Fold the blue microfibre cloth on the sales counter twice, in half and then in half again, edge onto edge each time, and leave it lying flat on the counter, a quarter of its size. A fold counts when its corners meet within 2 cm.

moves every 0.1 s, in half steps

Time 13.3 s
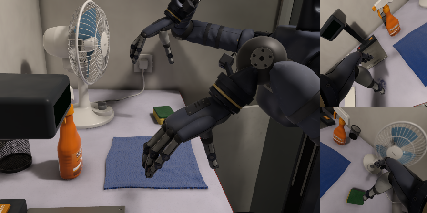C523 R502555468500600500400500491096t515488623i521606624m504606625r487607622l472604602e529539544 L518576355500600500600500509096t515512623i521394624m504394625r487393622l472396602e603569324

Rt500501500i500499500m500499500r500499500 Lt500499500i500501500m500501500r500501500
R495508490t500509501i500491501m500491500r500491500l500493504e499498497 L491504508t500491501i500509501m500509500r500509500l500507504
R484520476498500499500t500512501i500487501m500488500r500488500l500491505e499488491 L479510521502500501500t500488501i500513501m500512500r500512500l500509505
R473536460t500515501i500487501m500488500r500488500l501491504e496482484 L462516534t500485501i500513501m500512500r500512500l501509504
R465550450496502501500t500513500i500488500m500488500r500488500l501490504e492492472 L448522547504502499500t500487500i500512500m500512500r500512500l501510504
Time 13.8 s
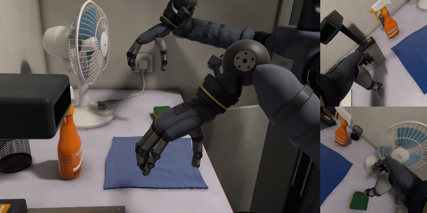C523 R497561461500600499400500492073t515503625i521590626m504593625r488593622l472594607e529537542 L512578361500600501600500508074t515497625i521410626m504407625r488407622l472406607e596573327

R461560444t500512500i500489500m500488500r500488500l500492502e487512462 L439526554t500488500i500511500m500512500r500512500l500508502
R457566443496500501500t500513500i500490500m500488500r500488500l500486501 L436528558504500501500t500487500i500510500m500512500r500512500l500514501
R455570442496500501500t500511500i500490500m500488500r500488500l500488500 L435530555504500501500t500489500i500510500m500512500r500512500l500512500
R457572443496502501500t500503500i500499500m500500499r500495500l500495500 L435532555504502501500t500497500i500501500m500501500r500505500l500505500
R458576445496502501500t501508499i500495499m500499499r500496500l500497500 L433536553t500492499i500505499m500501499r500504500l500503500
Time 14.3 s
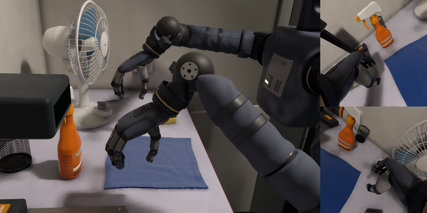C523 R486580445501600496400500493046t515517624i521578626m504579625r488577622l472579609e525543530 L494587377500600505600499507046t515483624i521422626m504421625r488423622l472421609e577581338

R459578450496500501500t500499500i500498500m500499500 L435540549503500503500t500501500i500502500m500501500
R462576459496500501500t500504499i500495499m500496500 L441542541504500501500t500496500i500505500m500504500
R468570469496502501500t499499500i500499500 L450546533504502501500t500501500i500501500
R475558480496502501500t500503500i500498500m500500501 L466542521t500495500i500503500m500501500
R485544489496500501500t500509499i500496500m500499500 L481534509504500501500t500501500i500499500m500501500
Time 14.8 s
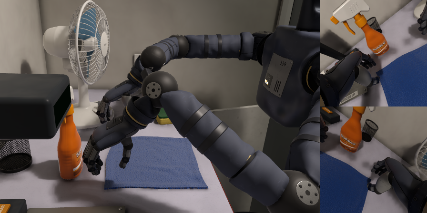C523 R477597436501600493400501493039t515521624i521574625m504576625r488575622l472577609e524553520 L481598385500600508600499506038t515479624i521427625m504425625r488425622l472423609e568586348

R493526496t500501500i500499500 L491522503
Rt500496500i500502500m500498500
Rt500494501 L500500500499500502500
hold
R500500500
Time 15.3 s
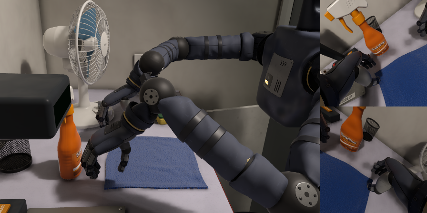C523 R476601436501600491400500493039t515520624i521574625m504575625r488575622l472577609e524555519 L479601386499600509600500506040t515480624i521426625m504425625r488425622l472423609e568588349

R500510500 L500508500
R499522502 L500522500
R499528502 L500530500
R497530501 L500530500
R499524502 L500524500
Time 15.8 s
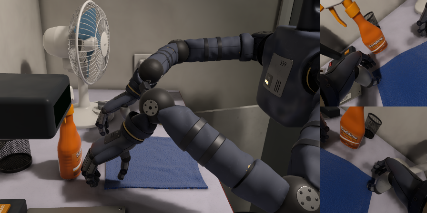C523 R476607436501600492400500493039t515520624i521574625m504575625r488575622l472577609e524558520 L479607386499600509600500506040t515480624i521425625m504425625r488425622l472423609e570590349

R502518501 L500518500
R500510500 L500510500
hold
hold
R500504500 L500504500
R500508500 L500508500
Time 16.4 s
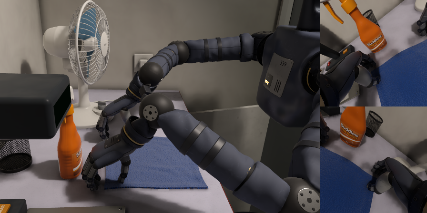C523 R476609436501600491400500493040t515520624i521574625m504575625r488575622l472577609e524559519 L479609386499600509600500506040t515480624i521425625m504425625r488425622l472423609e571591349

hold
Rt500499500 Lt500501500
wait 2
Rt500504500i500496500m500495500r500495500l500495500 Lt500496500i500505500m500505500r500505500l500505500
hold
Rt500505500i500496500m500495500r500495500l500495500 Li500505500m500505500r500505500l500505500
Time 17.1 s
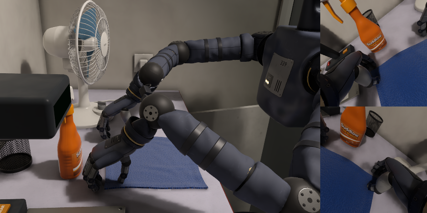C523 R476609436501600491400500493036t515520624i521572625m504572625r488572622l472574609e524559519 L479609386499600509600500506036t515480624i521428625m504428625r488428622l472426609e571591349

Rt500505500i500496500m500495500r500495500l500495500 Lt500496500i500505500m500505500r500505500l500505500
Ri500496500m500495500r500495500l500495500 Lt500496500i500505500m500505500r500505500l500505500
Rt500505500i500496500m500495500r500495500l500495500 Lt500496500i500505500m500505500r500505500l500505500
Rt500505500i500496500m500495500r500495500l500495500 Lt500496500i500505500m500505500r500505500l500505500
Rt500505500i500496500m500495500r500494500l500495500 Lt500495500i500505500m500505500r500505500l500505500
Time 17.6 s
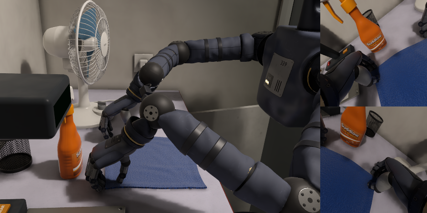C523 R476609436501600491400500493023t515525625i521565625m504563625r488564622l472565609e524559519 L480609386499600509600500506024t515476624i521437626m504437625r488436622l472435609e571591349

Rt500506500i500496500m500495500r500494500l500495500 Lt500495500i500506500m500505500r500505500l500505500
Rt500506500i500496500m500495500r500494500l500495500 Lt500495500i500506500m500505500r500505500l500505500
Rt500506500i500496500m500495500r500494500l500495500 Lt500494500i500506500m500505500r500505500l500505500
Rt500507500i500495500m500495500r500494500l500495500 Lt500494500i500506500m500505500r500505500l501505500
R497508501t500507499i500495500m500495500r500494500l501495500 Lt500494500i500506500m500505500r500506500l501505500
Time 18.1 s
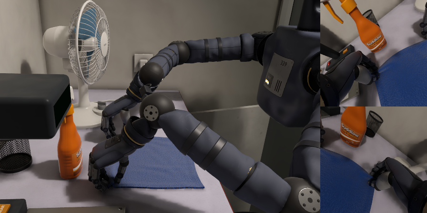C523 R476609436501600491400500493010t515532625i521559625m504555626r487554622l472557609e524559519 L480609386499600509600500506010t515470625i521445626m504444625r488444622l472443609e571591349

Rt500507499i500495500m500494500r500494500l501495500 Lt500493500i500507499m500505500r500506500l500505500
Rt500508499i500495500m500494499r500495499l500495500 Lt500497499i500507498m500506499r500506500l500505500
Rt500502499i500494499m500494499l500495500 Lm500507499r500505500l500505500
Ri500492499 Lt500492498m500503498
Ri500492498 Lt500485497i499506498m500502498
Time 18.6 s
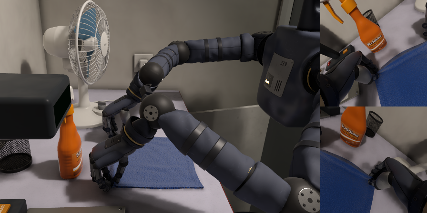C523 R476609436501600491400500493004t515533625i521554627m504549626r487547621l472549609e524559519 L479609386499600509600500506003t516469625i521450625m504451626r487453622l472451609e571591349

Rt500504499m500499499 Lt501479494i499509496m500502498
Rt500511498i499495498m500497499 Lt501479493i498511495m501503498
Rt501518495i499494497m501495498 Li498512495m501504498
Rt502523493i499491496m501494497
R499500502m501493497 L500500500
